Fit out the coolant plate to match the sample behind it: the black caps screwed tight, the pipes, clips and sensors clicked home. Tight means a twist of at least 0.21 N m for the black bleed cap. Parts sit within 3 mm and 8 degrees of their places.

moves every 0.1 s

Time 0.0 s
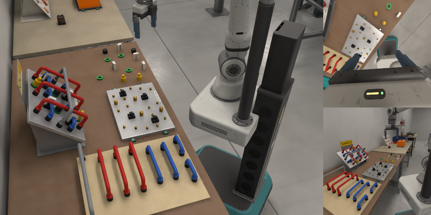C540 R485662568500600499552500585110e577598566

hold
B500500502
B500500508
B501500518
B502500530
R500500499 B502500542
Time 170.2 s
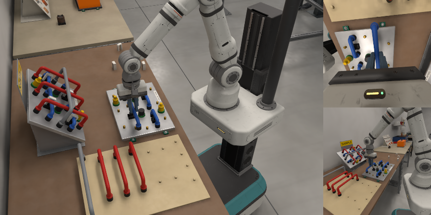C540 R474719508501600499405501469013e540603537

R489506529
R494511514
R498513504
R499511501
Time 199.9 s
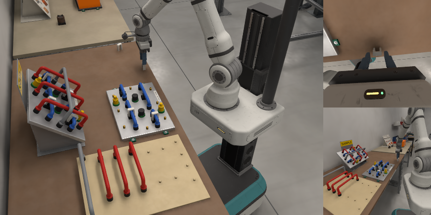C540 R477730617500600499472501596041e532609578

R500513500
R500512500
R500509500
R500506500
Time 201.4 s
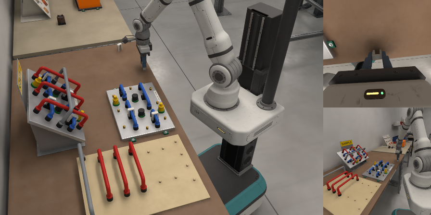C540 R477735617500600499472501596027e530611580

R500486495500503500500
R501484487500508500500
R501486479500514500500
R501489473500518500500
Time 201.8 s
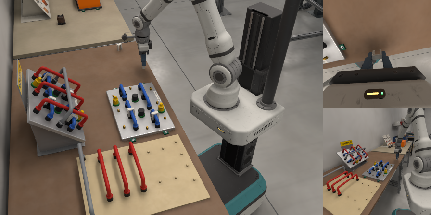C540 R477729610500600499487501599027e533608575

R502491470500519500500
R502492470500519500500
R502492470500519500500
R502492470499519500500
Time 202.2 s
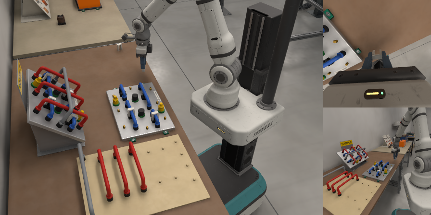C540 R478726598500600500514500599027e538605568

R502492470499519500500
R502492470499519499500
R501492470500519500500
R502492470500519500500
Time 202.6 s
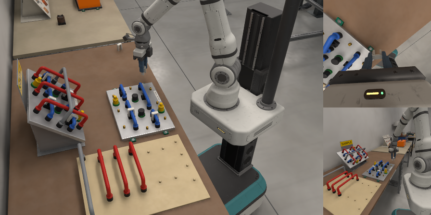C540 R479723586500600500540500592027e542603562

R502491470500520500500
R502492470499520500500
R502492470499519500500
R502492470499519500500
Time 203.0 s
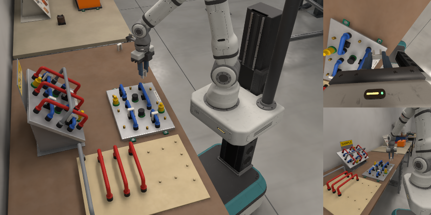C540 R480719574500600499564500577027e547601557

R502492470500519500500
R502492470500519500500
R502492470500519500500
R502492470499520500500
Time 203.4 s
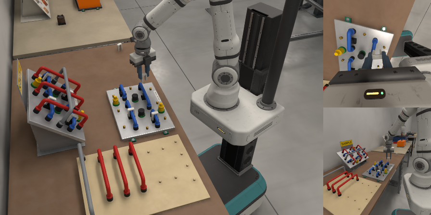C540 R481716561500600500582500557027e552600553

R502492471499520500500
R502493472499518500500
R502496475500516500500
R501504483500511500500
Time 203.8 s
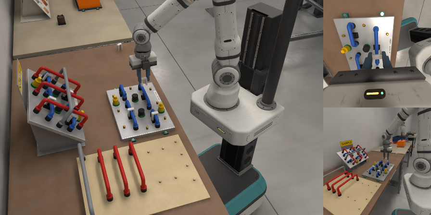C540 R482714550500600500594500534027e555599550

R500510491499506500500
R500513497
R500511499
hold
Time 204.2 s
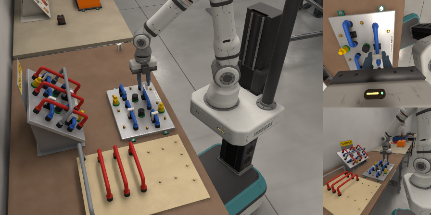C540 R482719549501600499595500532027e552599550

R500502500
hold
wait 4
R500505501
R500511501
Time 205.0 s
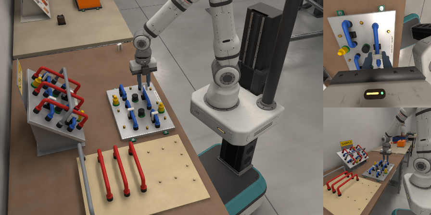C540 R483720549500600499595500532027e551600550

R500517501
R500519500
R500518500
R500516500
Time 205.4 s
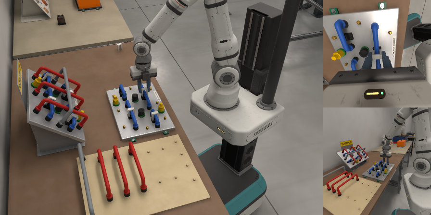C540 R482728549500600499595500532027e546601550

R500513500
R500511500
hold
hold
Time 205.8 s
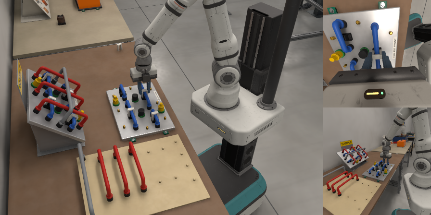C540 R482729549500600499595500532027e543601550

R500503500
R500497500
R500495500
hold
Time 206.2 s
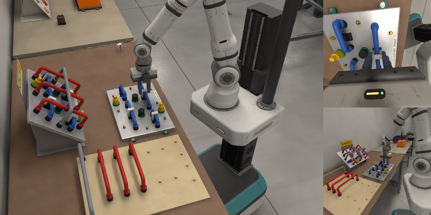C540 R482729549500600499595500532027e544601550

hold
hold
hold
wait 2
R500496500
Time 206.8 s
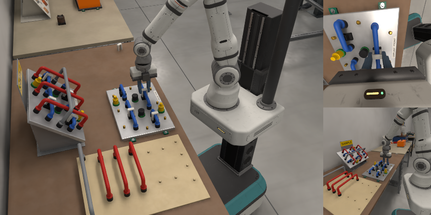C540 R482728549500600499595500532027e545601550

R500490500
R500484500
R500482500
R500484500
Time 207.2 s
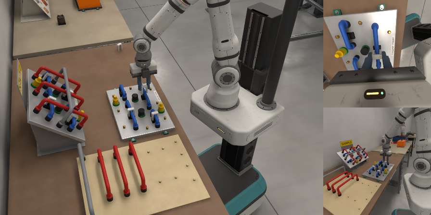C540 R482722549500600499595500532027e549600550

R500487500
R500493500
hold
hold
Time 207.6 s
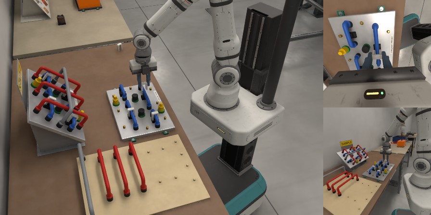C540 R482719549500600499595500532027e552600550

hold
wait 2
R500506500
R500512500
R500518500
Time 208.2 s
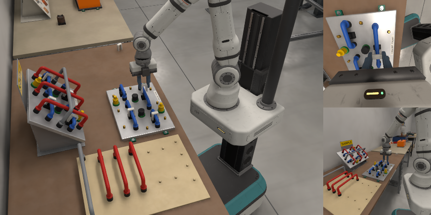C540 R482722549500600499595500532027e550600550

R500520500
R500519500
R500516500
R500513500
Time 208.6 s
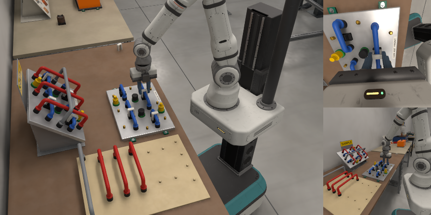C540 R482729549500600499595500532027e544601550

R500511500
R500512499
hold
hold
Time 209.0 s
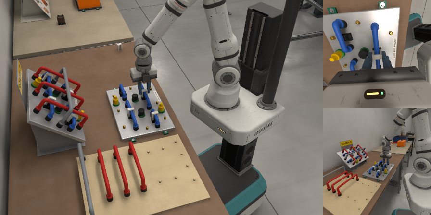C540 R482729549500600499595500532027e543601550

R500505500
R500499500
R500497500
hold
hold
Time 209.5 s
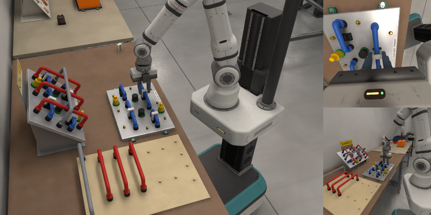C540 R482729549500600499595500532027e544601550

hold
hold
hold
hold
